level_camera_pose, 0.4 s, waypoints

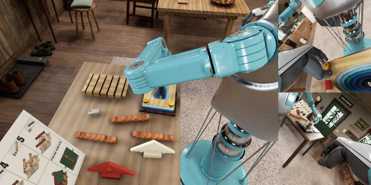R 628 544 1051, -34 94 -4, -93 -34 -11, 12, tips 16 33 125, 21 60 126, 4 60 125. L 183 676 758, -2 100 -1, -97 -2 -24, 35, tips 15 -22 124, 24 -72 125, 6 -72 125. Base. Camera 748, 0 72 69, 100 -1 0
R657636513466594496407466489012t500500500i500500500m500500500 L546669440498600499403498476035t500500500i500500500m500500500 B500500500

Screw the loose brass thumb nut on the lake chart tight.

R657636513467594496406467488011t501501499m499500500 L546669440499600500454499411035m501500500
